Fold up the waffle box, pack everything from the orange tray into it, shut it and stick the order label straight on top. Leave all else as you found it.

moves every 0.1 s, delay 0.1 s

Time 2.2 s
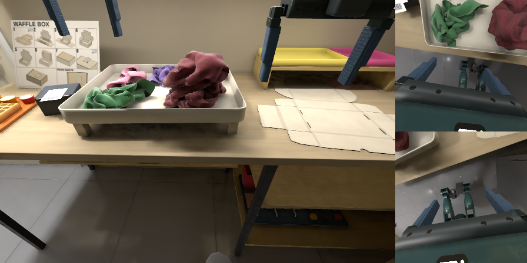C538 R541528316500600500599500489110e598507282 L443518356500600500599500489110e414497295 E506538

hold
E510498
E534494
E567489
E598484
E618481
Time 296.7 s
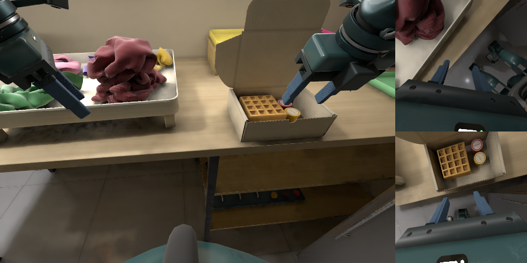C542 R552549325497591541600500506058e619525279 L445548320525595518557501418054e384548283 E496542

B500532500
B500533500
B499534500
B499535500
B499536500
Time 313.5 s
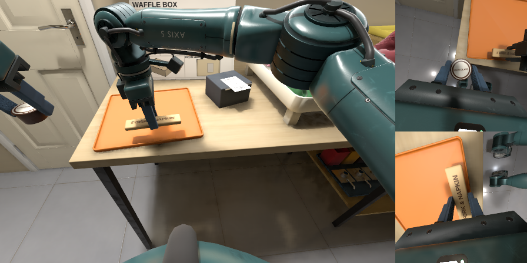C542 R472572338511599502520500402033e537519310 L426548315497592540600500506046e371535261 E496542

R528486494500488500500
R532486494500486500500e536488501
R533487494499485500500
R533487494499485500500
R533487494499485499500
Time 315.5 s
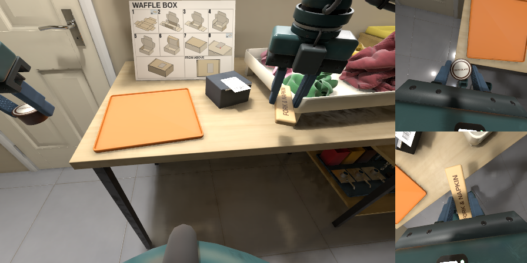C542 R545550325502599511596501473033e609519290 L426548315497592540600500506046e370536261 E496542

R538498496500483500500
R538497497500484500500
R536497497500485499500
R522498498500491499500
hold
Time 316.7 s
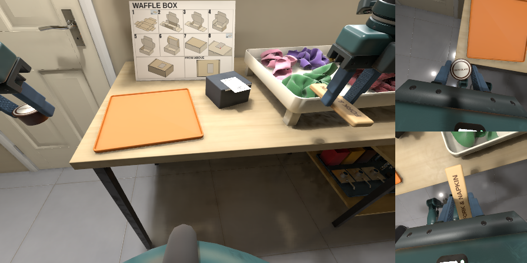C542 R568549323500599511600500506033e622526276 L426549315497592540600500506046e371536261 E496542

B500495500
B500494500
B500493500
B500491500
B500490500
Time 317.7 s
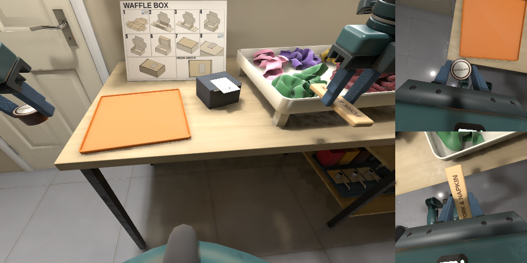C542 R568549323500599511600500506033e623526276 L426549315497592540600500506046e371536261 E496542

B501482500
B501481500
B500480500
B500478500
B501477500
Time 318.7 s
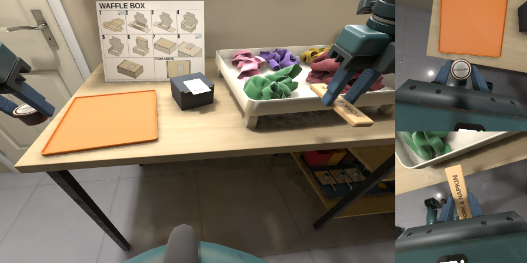C542 R568549323500599511600500506033e623526276 L426548315497592540600500506046e372536261 E496542

B501471500
B500469500
B500469500
B501468500
B501467499
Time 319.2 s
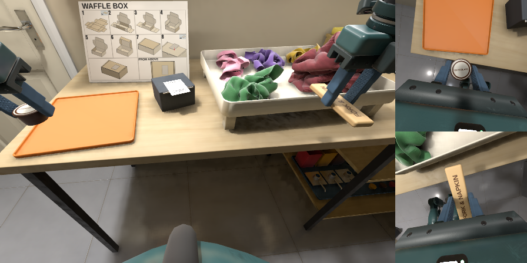C542 R568549323500599511600500506033e624526276 L426548315497592540600500506046e372536261 E496542

B501466499
B501465500
B501465501
B501465500
B501464500
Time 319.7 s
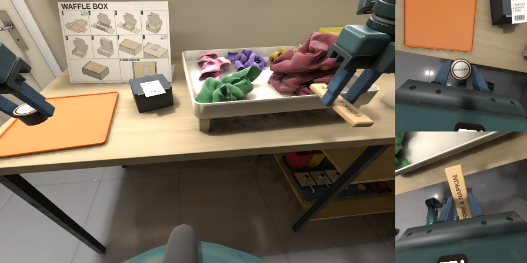C542 R568549323500599511600500506033e622526276 L426549315497592540600500506046e370536261 E496542

B500462500
B500462500
B501462500
B501462500
B501461500
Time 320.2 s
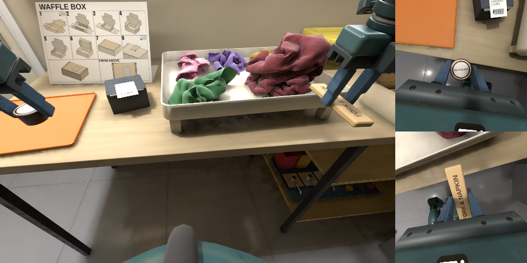C542 R568549323500599511600500506033e624526276 L426549315497592540600500506046e373536261 E496542

B501460499
B501460500
B501460500
B501460500
B501460500
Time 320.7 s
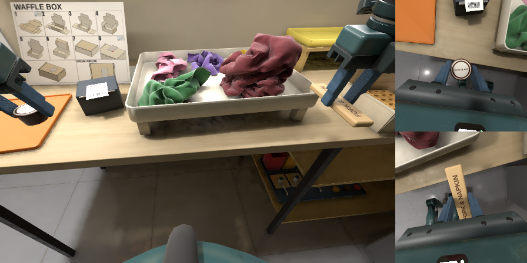C542 R568549323500599511600500506033e624526276 L426549315497592540600500506046e373536261 E496542

B501460500
B501459500
B501459500
B501459500
B501459500
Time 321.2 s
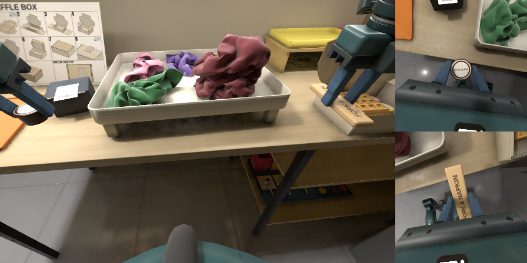C542 R568549323500599511600500506033e624526276 L426549315497592540600500506046e373536261 E496542

B501459500
B500459500
B500459499
B501460499
B501460500
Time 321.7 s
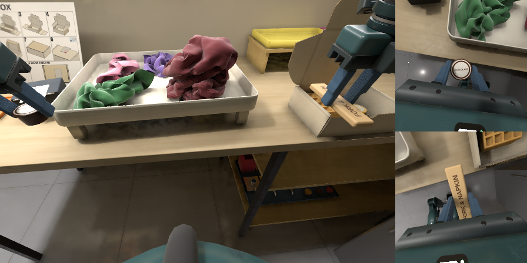C542 R568549323500599511600500506033e624526276 L426548315497592540600500506046e372536261 E496542

B501460500
B501461500
B501461500
B501461500
B501462500
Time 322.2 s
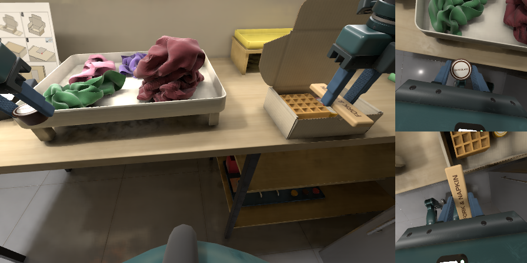C542 R568549323500599511600500506033e624526276 L426549315497592540600500506046e373536261 E496542

B501463500
B501463500
B501464500
B501464500
B501465500
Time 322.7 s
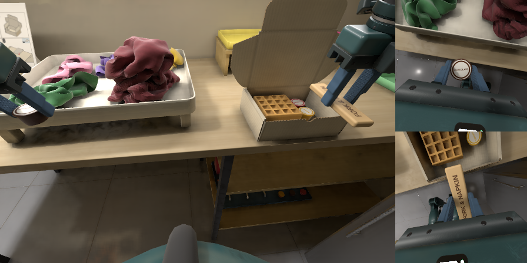C542 R568549323500599511600500506033e622526276 L426548315497592540600500506046e370536261 E496542

B500466500
B500467500
B501467500
B501468500
B501469500
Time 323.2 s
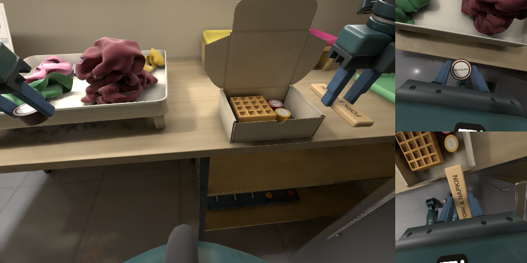C542 R568549323500599511600500506033e624526276 L426549315497592540600500506046e372536261 E496542

B501470500
B501471500
B500473500
B500474500
B500474500
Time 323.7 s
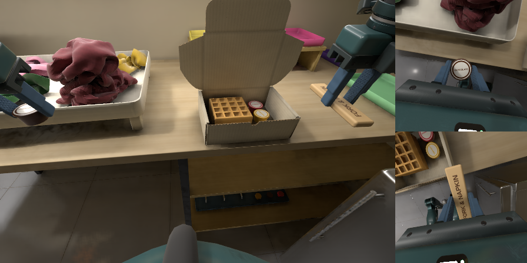C542 R568549323500599511600500506033e623526276 L426549315497592540600500506046e372536261 E496542

B501475500
B501476500
B501478500
B500479500
B500480499
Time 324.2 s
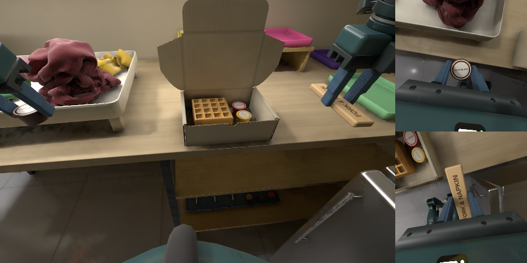C542 R568549323500599511600500506033e622526276 L426549315497592540600500506046e370536261 E496542

B500481499
B501482500
B501484501
B500485500
B500486500
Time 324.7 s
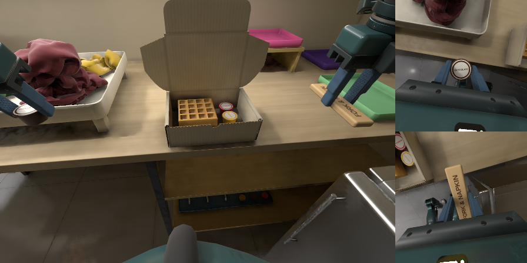C542 R568549323500599511600500506033e623526275 L426549315497592540600500506046e371536261 E496542

B500488500
B500489500
B500490500
B501491500
B501493500
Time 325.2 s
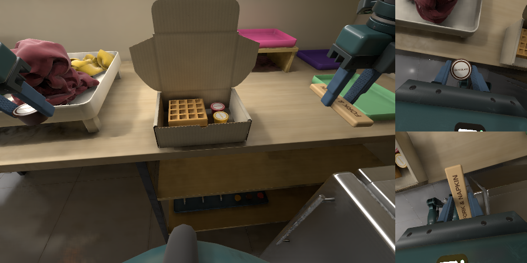C542 R568549323500599511600500506033e622526276 L426548315497592540600500506046e371536261 E496542

B500495500
B500496500
B500497500
hold
hold
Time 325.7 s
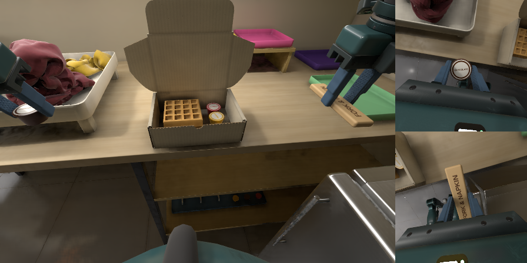C542 R568549323500599511600500506033e622526276 L426549315497592540600500506046e370536261 E496542

hold
L517501505e507493514
L534502510500499500500e515486528
L541502513e520482533
L540502512e522483531
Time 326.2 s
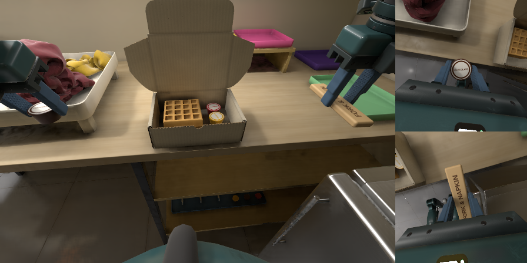C542 R568549323500599511600500506033e622526276 L435549318497592540600501507046e376530271 E496542

L539502511501499499500e523480527
L539502511
L539502512500499500500e528487528
L538504512500499500500
L538503511
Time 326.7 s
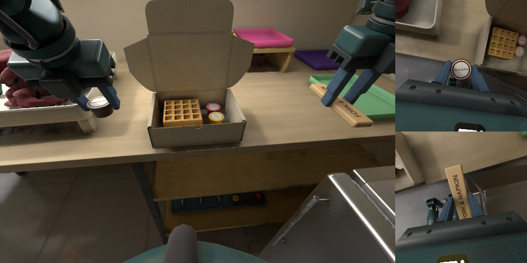C542 R568549323500599511600500506033e622526276 L457550324496592540600501509046e391522286 E496542

L539502511
L540502512501499500500
L539503512
L539505511
L538507512500500499500
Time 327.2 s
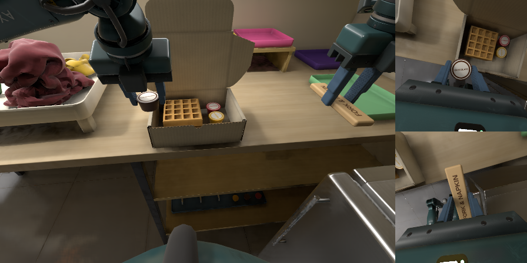C542 R568548323500599511600500506033e622526276 L478552331495591540599501510046e411519298 E496542

L538507512
L538507512
L538508512
L538508512
L538508512
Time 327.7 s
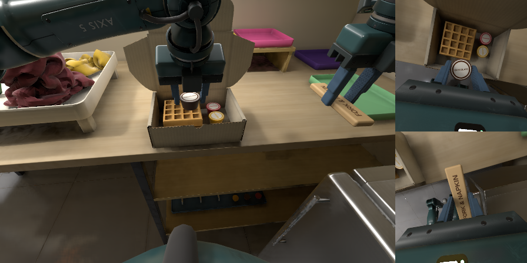C542 R568548323500599511600500506033e622526276 L499556337496592540599500510046e431520304 E496542

L535508512
L525509509
L513511506
L508513505
L507514504
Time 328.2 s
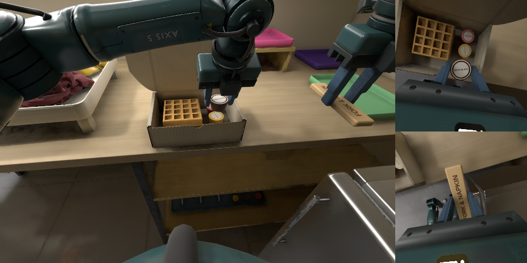C542 R568548323500599511600500506033e622526276 L513562342496591540599500510046e443522306 E496542

L504518503
L501522501
L500524500
L500524500
L500524501
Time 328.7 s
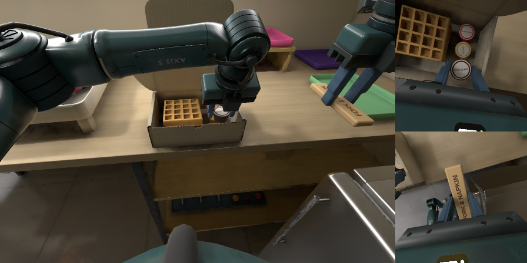C542 R568548323500599511600500506033e622526276 L515572343496591540599500510046e443527307 E496542

L500522501
L500515500
L500508500
L500505500
L500504500
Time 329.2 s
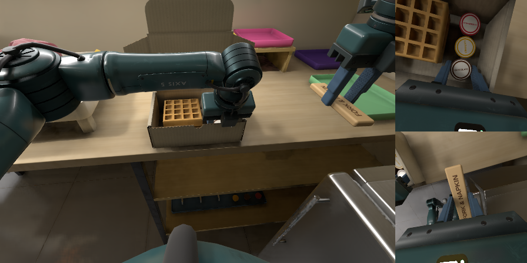C542 R568548323500599511600500506033e622526276 L515581343496591540599500510046e443531308 E496542

L500503500
hold
hold
hold
L500499500500500500514
L500499500500500500507
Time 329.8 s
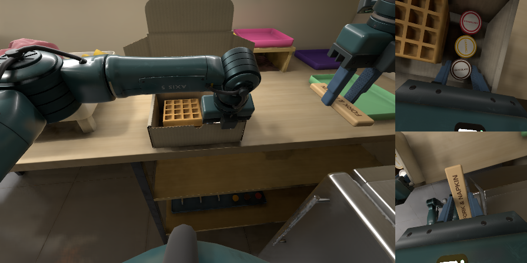C542 R568548323500599511600500506033e622526276 L515583343496591540599500510046e443532308 E496542

hold
hold
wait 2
L500497499
L500491498
L500484497
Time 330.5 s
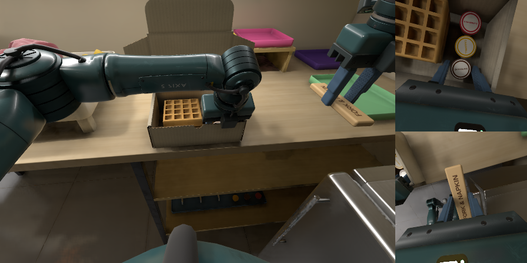C542 R568548323500599511600500506033e622526276 L515581343496591540599500510053e443531307 E496542

L500478497
L500475498
L500475498
L499475497
L499475497
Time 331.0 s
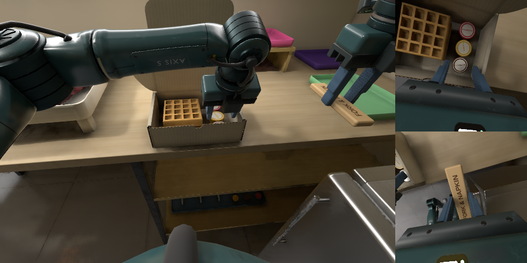C542 R568548323500599511600500506033e622526276 L515568341496591540600500510053e443524306 E496542

L499481498
L500491498
hold
L500500500
hold
L492496500500498499503
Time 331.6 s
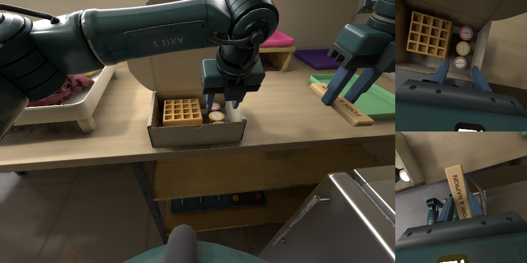C542 R568548323500599511600500506033e622526276 L515562341496591540599500510053e443521306 E496542

L478488499501493496500
L468482499502490493494
L465480499501489492500
R495501503 L466481499501489493494
R485501508 L467480498501489493500
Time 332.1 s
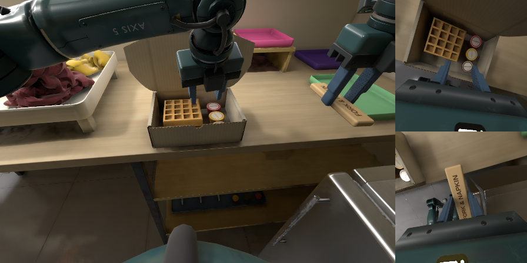C542 R567548323499599511600500506033e621526276 L501555340499591542596489525047e427519303 E496542

R477502512500499500500 L466480499501489493500
R475502513 L465481499501489493500
R477502513500499500500 L469482501501489492495
R477502514 L474481504501490489500
R476503514 L477481506502491486497
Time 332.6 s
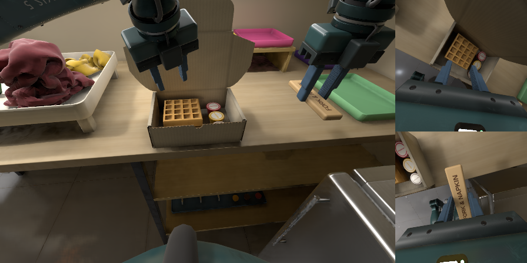C542 R556549330499599511600500507033e613523287 L483544340504590544586474544042e410518298 E496542

R476503513500499500500 L479483507502491486500
R477503513e483493515 L479483508502491486497
R477502513 L479482508502491486500
R477502513501499500500 L478482507502491485497
R476503512 L478483506501491485500
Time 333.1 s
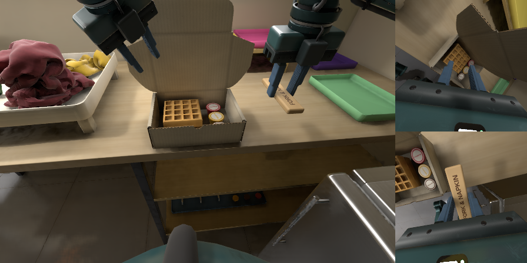C542 R544551336500599510600500508033e605521294 L472535344519585549570453554036e399521292 E496542

R476503512500499501500 L479482507502491486497
R476502512 L479481507502491486500
R478504513500499500500 L484485508499493486500
R479506512 L493491509493495486500
R481508512 L500495510490497486500
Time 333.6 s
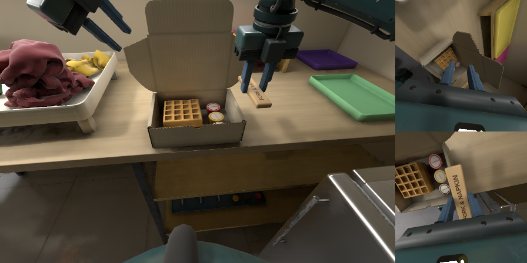C542 R531553343499599510600500510033e594520302 L461526348533577554545437563030e389525286 E496542

R482509512 L503495510489499486500
R481509511 L502495509489499486503
R481508511 L502496509489498487500
R482508511 L502496510489498487496
R482509512 L502496510488498486500
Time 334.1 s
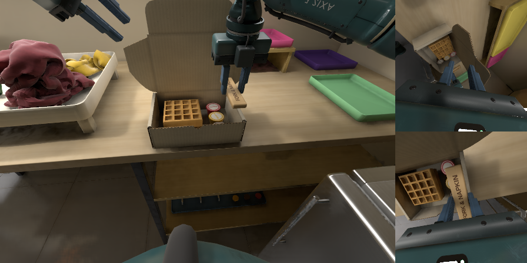C542 R519558350499599511599500510033e582522308 L462523354553576538524443579033e393528289 E496542

R484511510 L502495510488498486500
R490515505 L502495510489498486500
R496518502 L502495510489498486500
R497519501 L502495510489499486500
R498514501 L501495510489498486500
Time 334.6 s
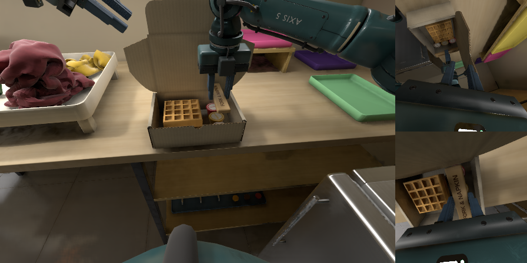C542 R514566354499599511599500510033e578525311 L463520359571566524508459591029e397530293 E496542

R499507500 L502496510489498486503
L502495509489498486500
L502495509489498486495
L501495510489498486500
L501495510489498486500
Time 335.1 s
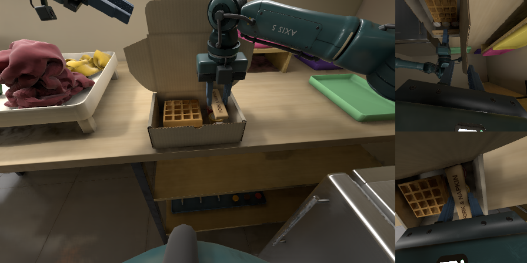C542 R513569354499599511599500510033e578526311 L464518364586549514496479598027e402533297 E496542

L502495510489498486500
L502495510489498486500
L501496508491499489500
hold
R500500500
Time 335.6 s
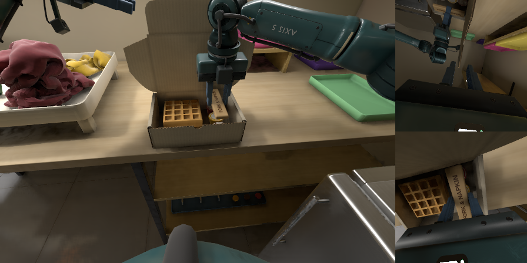C542 R513569354499599511599500510033e578526311 L464515369595531509491498600027e405535299 E496542

hold
hold
R500508500
R500515500
R501517500
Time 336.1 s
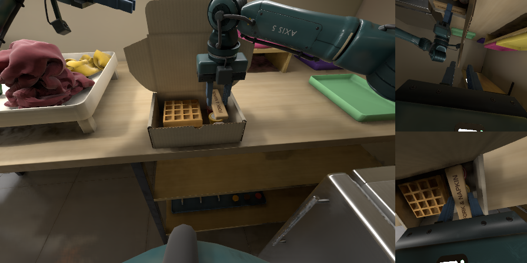C542 R513571354499599511599500510033e578528311 L464515369595530509491499600027e406535299 E496542

R501516500
R500512500e502502500
R500508500
R500505500
R501505500
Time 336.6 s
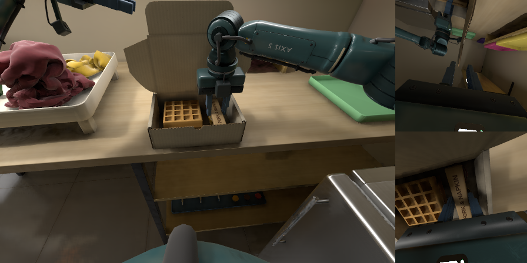C542 R513578354499599511599500510033e579530311 L464516369595530509491499600027e405536299 E496542

R501503500 L501500500
R500501500
hold
hold
R500500500500500500515
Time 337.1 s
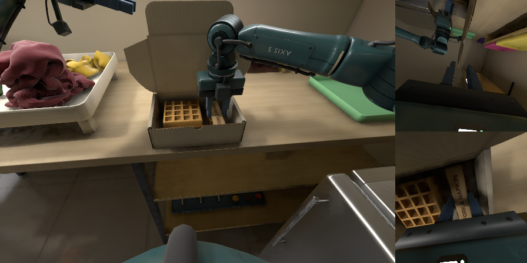C542 R514579354499599511599500510033e579531311 L465516369595530509491499600027e405536299 E496542

R500500500500500500511
hold
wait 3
R500498500
R500494499
R500492499
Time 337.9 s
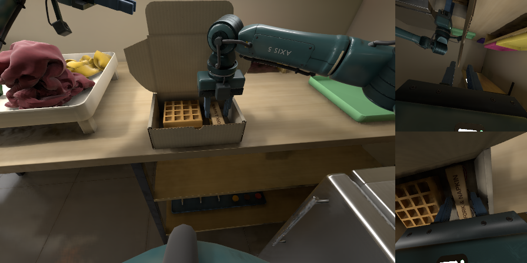C542 R514578354499599511599500510044e579530311 L465516369595530509491499600027e405536299 E496542

R500491499
R500486499
R501477497
R503471495
R504470495
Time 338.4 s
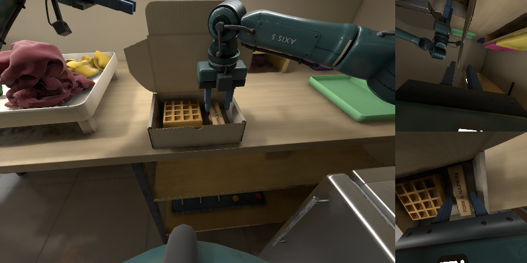C542 R514570353499599511599500510044e579526310 L465516369595530509491499600027e405536299 E496542

R503477497
R501489499
hold
hold
hold
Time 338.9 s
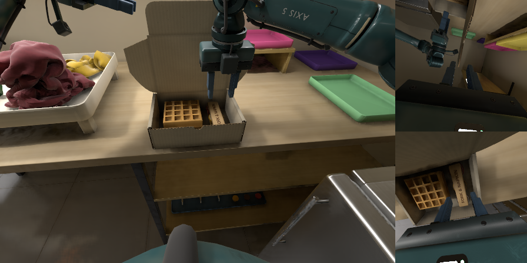C542 R515562352499599511599500510044e579523309 L465516369595530509491499600027e405536299 E496542

R506496500501507502503
R512490499502514504497
R514487499502517505500
R514487499502517505494
R514488500502517505500
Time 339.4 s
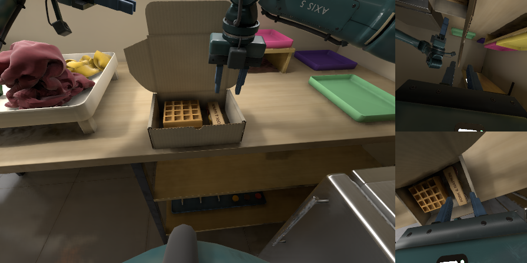C542 R520557351495599514599507487040e586521307 L465516369595530509491499600027e405536299 E496542

R513488500503517505500
R513488499503517505500
R514488499502517505497
R514488500502516505507
R514488500502516505500
